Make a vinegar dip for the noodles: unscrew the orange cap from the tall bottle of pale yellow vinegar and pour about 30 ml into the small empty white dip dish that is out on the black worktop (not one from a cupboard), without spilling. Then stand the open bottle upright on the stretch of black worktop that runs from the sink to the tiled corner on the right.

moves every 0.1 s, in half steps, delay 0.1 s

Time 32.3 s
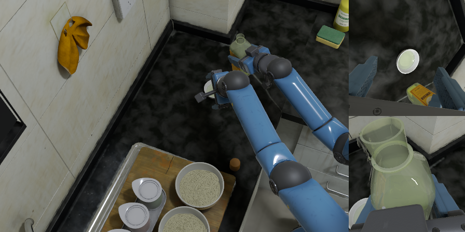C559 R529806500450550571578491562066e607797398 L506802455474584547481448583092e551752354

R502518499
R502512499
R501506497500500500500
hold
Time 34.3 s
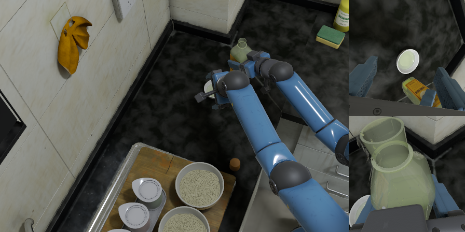C559 R529813500447550568579499562066e608797397 L506802455474584547481448583092e551752354

hold
hold
R500498500
hold
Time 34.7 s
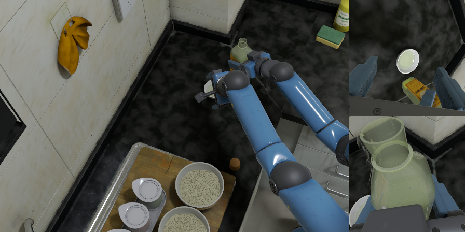C559 R529813500446549568579500562066e608797397 L506802455474584547481448583092e551752354

hold
hold
R505496493 L493494499
R513488482 L484488499503498501500
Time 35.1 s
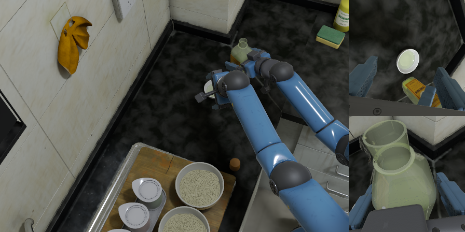C559 R529812500447549569579499562094e608797397 L506802455474584547481448583092e551752354

R524476468 L468476499506496504500
R535468455 L453466497509494504500
R541460448 L444458495512492505500
R543458444 L443456493512492505500
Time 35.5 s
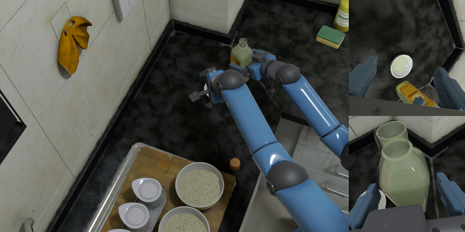C559 R534808493447550568579499562094e612799391 L499797455471582549480444581092e548751353

R541462448 L444460492512492505500
R535466455 L452464493509494504500
R527474468 L466476495506496504500
R517484480 L480482497504496503500
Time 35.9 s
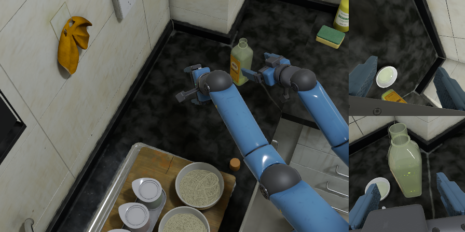C559 R543800482447549569579499562094e619800383 L487789453465577554478437575092e544751351

R509494491 L490492498
hold
hold
hold
